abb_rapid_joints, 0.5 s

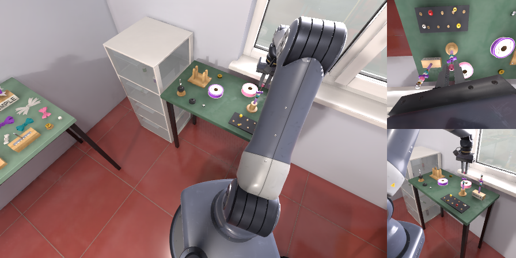R joints 26 51 59 0 70 -2, 575 -247 185, 0 0 -100, 40 92 0, 15. Torso joints 463. Base. Camera 10 145 755, 53 -6 -85, -11 -99 0
MoveAbsJ [25.7,50.9,59.0,0.1,69.9,-2.1], vmax, fine, tool0;
g_MoveTo 14.7;
Set_torso [463.4];
Set_base [0.0,0.0,0.0];

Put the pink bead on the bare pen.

MoveAbsJ [25.7,51.1,59.2,0.1,69.4,-2.1], vmax, fine, tool0;
g_MoveTo 8.1;
Set_base [-0.1,0.0,0.0];
